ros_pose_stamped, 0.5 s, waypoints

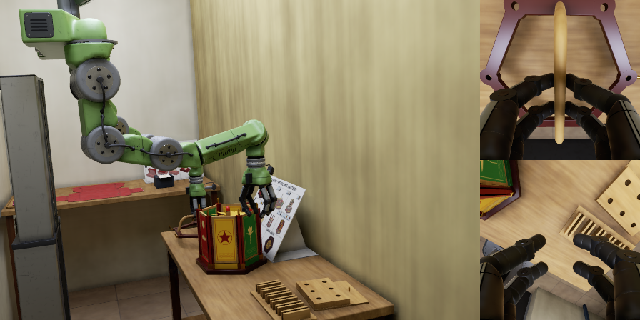R 552 -107 255, 0 0 -100, 58 -81 0, 29, tips 18 -23 146, 18 22 146, -18 23 146, -18 -23 146. L 483 498 109, 0 -1 -100, -1 -100 1, 4, tips 18 10 147, 18 -10 147, -18 -10 147, -18 10 147. Base. Camera 54 -1531 642, 30 94 -14, 95 -31 -6
right_pose: {position: {x: 0.5524, y: -0.1068, z: 0.2547}, orientation: {x: -0.952, y: -0.305, z: -0.001, w: 0.000}}
right_gripper: {position: 0.0294}
right_thumb: {thumb_x: 0.0182, thumb_y: -0.0229, thumb_z: 0.1465}
right_index: {index_x: 0.0184, index_y: 0.0225, index_z: 0.1463}
right_middle: {middle_x: -0.0184, middle_y: 0.0231, middle_z: 0.1464}
right_ring: {ring_x: -0.0184, ring_y: -0.0230, ring_z: 0.1463}
left_pose: {position: {x: 0.4828, y: 0.4978, z: 0.1091}, orientation: {x: 1.000, y: -0.005, z: -0.002, w: 0.003}}
left_gripper: {position: 0.0043}
left_thumb: {thumb_x: 0.0184, thumb_y: 0.0100, thumb_z: 0.1470}
left_index: {index_x: 0.0184, index_y: -0.0103, index_z: 0.1469}
left_middle: {middle_x: -0.0184, middle_y: -0.0100, middle_z: 0.1468}
left_ring: {ring_x: -0.0184, ring_y: 0.0105, ring_z: 0.1469}
base: {forward: 0.0000, left: 0.0000, turn_left: 0.000}

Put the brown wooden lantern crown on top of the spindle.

right_pose: {position: {x: 0.5522, y: -0.1069, z: 0.2548}, orientation: {x: -0.952, y: -0.305, z: -0.001, w: 0.000}}
right_thumb: {thumb_x: 0.0184, thumb_y: -0.0228, thumb_z: 0.1463}
right_index: {index_x: 0.0184, index_y: 0.0233, index_z: 0.1461}
right_middle: {middle_x: -0.0184, middle_y: 0.0235, middle_z: 0.1465}
right_ring: {ring_x: -0.0184, ring_y: -0.0227, ring_z: 0.1463}
left_pose: {position: {x: 0.4813, y: 0.4932, z: 0.1188}, orientation: {x: 1.000, y: -0.005, z: -0.002, w: 0.003}}
left_gripper: {position: 0.0023}
left_thumb: {thumb_x: 0.0184, thumb_y: 0.0097, thumb_z: 0.1469}
left_index: {index_x: 0.0184, index_y: -0.0088, index_z: 0.1463}
left_middle: {middle_x: -0.0184, middle_y: -0.0088, middle_z: 0.1462}
left_ring: {ring_x: -0.0184, ring_y: 0.0085, ring_z: 0.1459}
base: {forward: 0.0001, left: 0.0000, turn_left: 0.000}
